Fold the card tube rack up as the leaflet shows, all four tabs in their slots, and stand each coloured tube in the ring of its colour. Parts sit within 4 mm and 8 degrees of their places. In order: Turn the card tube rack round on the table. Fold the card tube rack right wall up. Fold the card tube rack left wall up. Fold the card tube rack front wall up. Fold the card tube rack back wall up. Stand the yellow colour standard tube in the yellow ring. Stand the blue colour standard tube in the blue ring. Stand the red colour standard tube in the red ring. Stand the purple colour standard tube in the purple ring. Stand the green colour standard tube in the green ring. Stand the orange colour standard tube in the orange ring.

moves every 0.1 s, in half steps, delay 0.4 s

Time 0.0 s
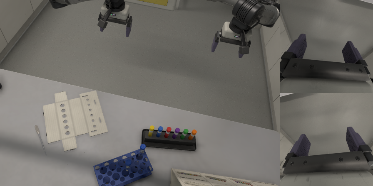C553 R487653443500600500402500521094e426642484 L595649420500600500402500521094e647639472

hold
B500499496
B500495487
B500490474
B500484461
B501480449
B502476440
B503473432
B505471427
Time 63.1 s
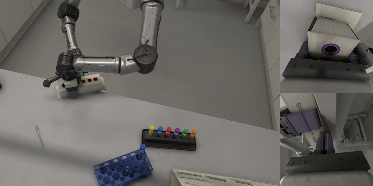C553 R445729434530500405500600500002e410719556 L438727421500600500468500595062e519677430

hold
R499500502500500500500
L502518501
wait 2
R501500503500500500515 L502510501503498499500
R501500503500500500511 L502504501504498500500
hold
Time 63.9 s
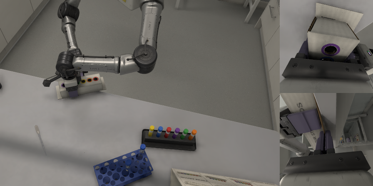C553 R445729434530500405500600500002e411719556 L438727421500600498468502595062e519677430

hold
L502504501
R499502504 L503504499
R495504517502500501500 L507502488
R492506538 L513498473503502499500
R483506558 L527494464503508499500
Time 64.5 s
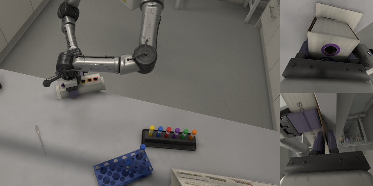C553 R445729434530500405500600500013e411719556 L438727421500600499468501595062e519677430

R476504572 L544492459500516500500
R473502580 L566494458500528500500
R477500575 L580498461500540500500
R481500559 L589502460500546500500
R489500539 L586502461500546500500
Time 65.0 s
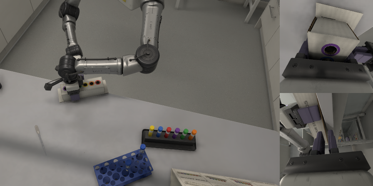C553 R442730443530501405500600501013e409724564 L442726415500600500472500596062e521676430

R493500519 L574502465500540500500
L558504474501530498500
L534510485501516498500
L511514494498506499500
L501512498
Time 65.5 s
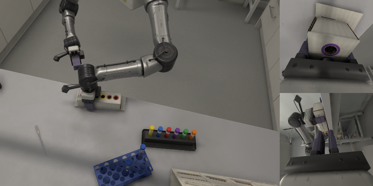C553 R437730459530501405500600501013e405729582 L464726404500600500510500600062e539672430

hold
L501512503
hold
L500500500500500500500
hold
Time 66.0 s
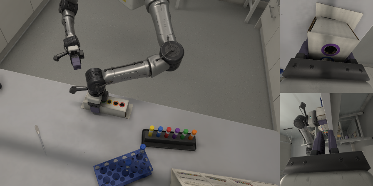C553 R437730459530501405500600501013e404729583 L470727401499600499521501598062e546671431

hold
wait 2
L499500502500500500518
hold
L500500500
hold
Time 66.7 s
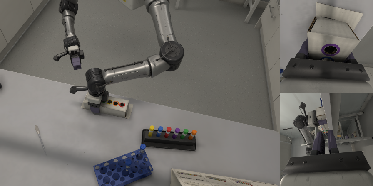C553 R437730459530501405500600501013e404729583 L470727401499600499521502598062e546671431

hold
hold
L500496500
L501482498503500499500
L501460498
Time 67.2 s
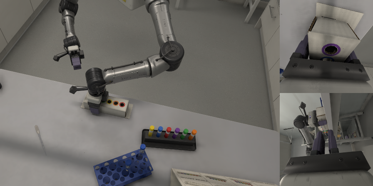C553 R437730459530501405500600501013e404729583 L470727401499600499521502598077e546671431

L500434496
L501414498
L502404501
L512412498501498498496
L542438480501496498500
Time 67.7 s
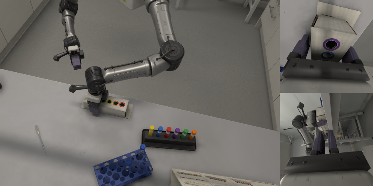C553 R437730459530501405500600501013e404729583 L470723401500600500521500598080e546670430

L575466457500496500500
L601486437500494500500
L612498428500492500500
L615502427500492500496
L612502428500492500500
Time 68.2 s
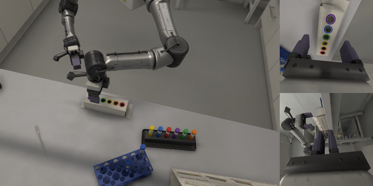C553 R437730459530501405500600501013e404729583 L473701399500600500520500598080e549663430

L611502426498492499496
L609502425498492499500e524484510
L598502431498492499496
L581500442498492499500
L557500460500496500496
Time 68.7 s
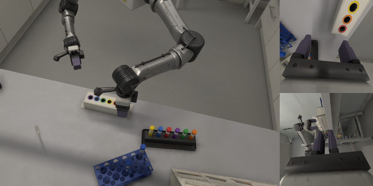C553 R437730459530501405500600501013e404729583 L503699381500600500513500599072e564658435

L534500475500498500500
L513500488499498497496
L503500497
L499500502500500500496
hold
